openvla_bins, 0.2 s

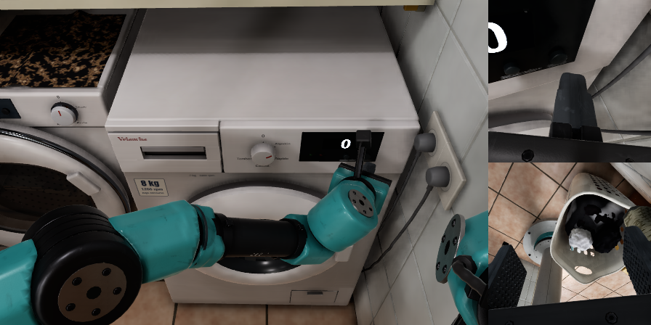R 249 215 400, 3 66 75, 73 50 -47, 94. L 239 21 797, 45 -34 83, 88 34 -33, 0. Camera 1380, -3 -66 -75

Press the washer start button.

128 128 128 128 128 128 255 128 127 129 128 128 128 0
